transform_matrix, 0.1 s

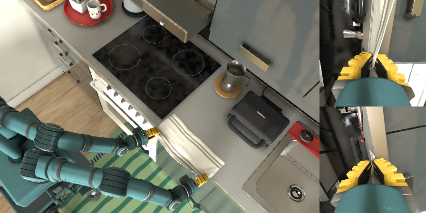R 551 -684 914, 95 -22 -21, -20 4 -98, 0. L 553 -366 914, 94 -28 -21, -20 6 -98, 0. Camera 170 -710 2226, 34 30 -89, 71 -71 3
right matrix: -0.226 -0.201 0.953 0.551 -0.974 0.043 -0.221 -0.684 0.003 -0.979 -0.205 0.914; gripper: 0.000
left matrix: -0.289 -0.201 0.936 0.553 -0.957 0.062 -0.283 -0.366 -0.001 -0.978 -0.210 0.914; gripper: 0.000

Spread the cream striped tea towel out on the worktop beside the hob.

right matrix: -0.226 -0.201 0.953 0.552 -0.974 0.044 -0.222 -0.684 0.003 -0.979 -0.205 0.914
left matrix: -0.289 -0.201 0.936 0.553 -0.957 0.062 -0.283 -0.366 -0.001 -0.978 -0.211 0.914
